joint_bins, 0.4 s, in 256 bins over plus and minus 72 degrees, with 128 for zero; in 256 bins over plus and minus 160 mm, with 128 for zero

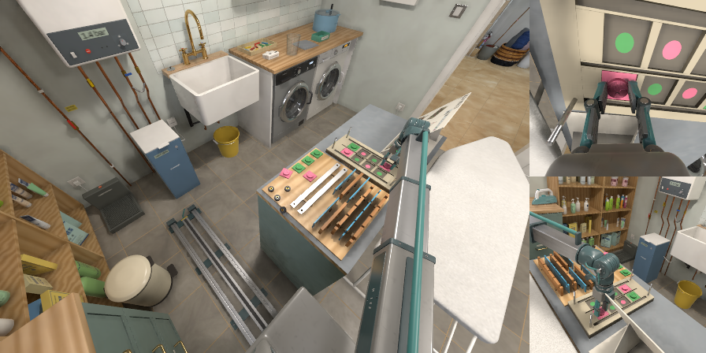R joints -18 90 207 226 0 -89 10, 901 272 885, 0 0 -100, -14 99 0, 32. Torso joints 630. Base. Camera 6 225 1613, 42 45 -79, 73 -68 0

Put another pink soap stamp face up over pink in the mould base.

128 128 128 128 128 128 129 134 128 128 128 128
